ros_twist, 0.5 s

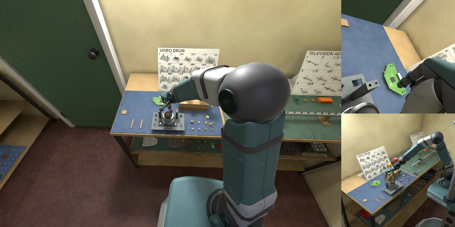R 510 296 124, 5 -5 -100, 80 61 1, 57, tips 15 -3 125, 15 93 127, 6 44 74. Base. Head 10 53. Camera 13 186 729, 59 11 -80, 18 -98 0

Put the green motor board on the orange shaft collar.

twist: {linear: {x: 0.094, y: 0.042, z: -0.025}, angular: {x: 0.19, y: 0.13, z: -0.36}}
gripper: {position: 0.056}
thumb: {thumb_x: 0.000, thumb_y: 0.002, thumb_z: 0.000}
index: {index_x: 0.000, index_y: 0.002, index_z: -0.002}
middle: {middle_x: -0.002, middle_y: 0.000, middle_z: 0.000}
cmd_vel: {linear: {x: 0.000, y: 0.000}, angular: {z: 0.000}}
head: {pan: 0.00, tilt: 0.00}
